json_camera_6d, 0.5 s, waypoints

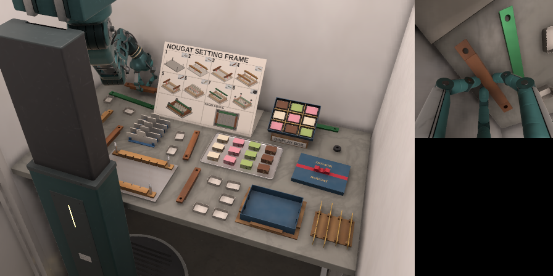R -280 -231 1826, 1 78 63, -99 11 -13, 20, tips 0 -16 148, 23 13 151, -11 7 146. Base. Camera 1012, 0 -78 -63
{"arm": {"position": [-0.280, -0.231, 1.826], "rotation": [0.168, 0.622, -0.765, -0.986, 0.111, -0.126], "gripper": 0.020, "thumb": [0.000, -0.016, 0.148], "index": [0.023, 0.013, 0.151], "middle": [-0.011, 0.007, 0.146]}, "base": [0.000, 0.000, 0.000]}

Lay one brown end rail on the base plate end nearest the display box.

{"arm": {"position": [-0.281, -0.266, 1.770], "rotation": [0.005, 0.780, -0.626, -1.000, 0.013, 0.008], "gripper": 0.007, "thumb": [0.000, -0.017, 0.148], "index": [0.010, 0.006, 0.146], "middle": [-0.012, 0.007, 0.147]}, "base": [0.000, 0.000, 0.000]}
